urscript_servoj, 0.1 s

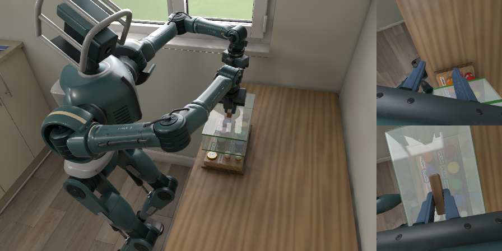R joints 100 -4 -92 70 -73 72 -17, 454 164 1008, 0 34 -94, 100 0 0, 18. L joints 109 73 -103 99 -84 95 -95, 428 410 986, -2 1 -100, 86 -51 -3, 52. Torso joints 367. Base. Camera 578 -738 1752, -23 71 -67, 96 27 -5
servoj([1.7518, -0.0630, -1.6114, 1.2294, -1.2793, 1.2503, -0.2960]) # right
rq_move(214) # right
servoj([1.8972, 1.2732, -1.8025, 1.7305, -1.4641, 1.6627, -1.6540]) # left
rq_move(135) # left
set_torso([0.367])
set_base([0.000, 0.000, 0.0000])

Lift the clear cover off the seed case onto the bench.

servoj([1.7704, -0.0628, -1.5950, 1.2226, -1.2664, 1.2692, -0.2981]) # right
rq_move(254) # right
servoj([1.8972, 1.2737, -1.8025, 1.7316, -1.4643, 1.6626, -1.6534]) # left
set_base([0.000, 0.000, 0.0001])
